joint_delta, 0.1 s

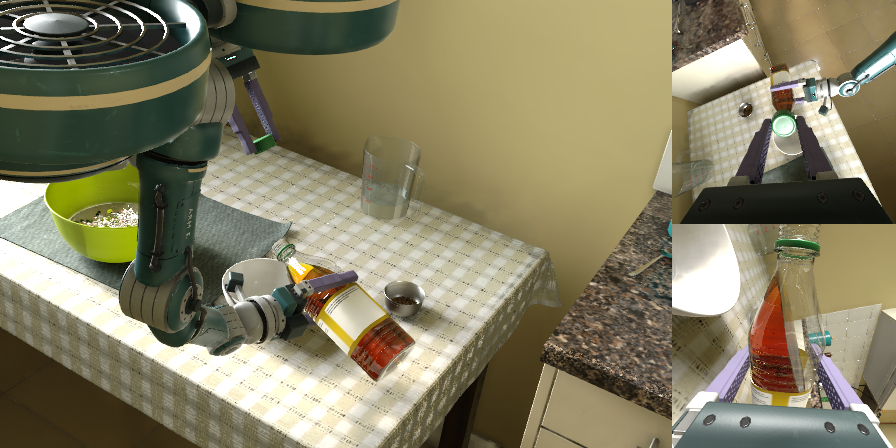R joints -15 1 -9 65 -140 -40 -103, 349 -237 115, 95 -27 -13, 4 -32 95, 76. L joints 55 7 -48 98 67 -92 144, 324 -86 346, 0 -57 -82, -96 23 -16, 35. Torso joints 675. Camera -637 -774 924, 75 42 -52, 54 -84 10

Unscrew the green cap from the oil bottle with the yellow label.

R499497507503497504484490 L501499500498500501499465
